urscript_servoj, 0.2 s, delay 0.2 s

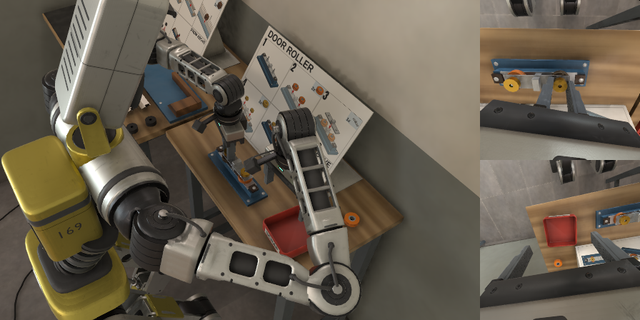R joints 75 51 -53 124 -84 116 -109, 347 -205 181, 0 0 -100, 0 100 0, 110. L joints 80 29 -85 111 82 -93 67, 378 68 63, 0 0 -100, 25 97 0, 24. Torso joints 329. Base. Camera -83 -646 970, 38 55 -74, 83 -56 1
servoj([1.3088, 0.8905, -0.9311, 2.1655, -1.4620, 2.0209, -1.8949]) # right
rq_move(0) # right
servoj([1.3978, 0.5098, -1.4833, 1.9423, 1.4296, -1.6258, 1.1697]) # left
rq_move(198) # left
set_torso([0.329])
set_base([0.000, 0.000, 0.0000])

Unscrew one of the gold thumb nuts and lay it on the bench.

servoj([1.3894, 0.5090, -1.4739, 1.9424, 1.4243, -1.6335, 1.3134]) # left
rq_move(208) # left
set_base([0.000, 0.000, -0.0001])
